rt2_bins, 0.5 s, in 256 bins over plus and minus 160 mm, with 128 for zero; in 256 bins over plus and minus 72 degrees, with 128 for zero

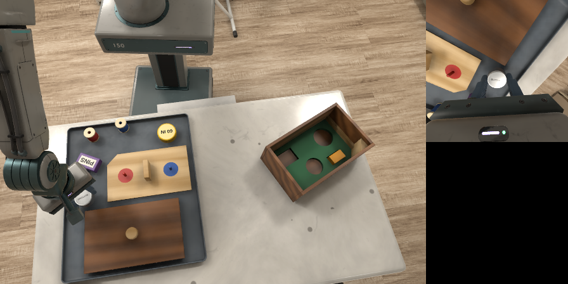R 634 -92 42, 0 0 -100, 71 -71 0, 42. Camera 781 224 772, -38 0 -92, -2 100 1

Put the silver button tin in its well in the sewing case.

0 116 197 158 128 128 129 180
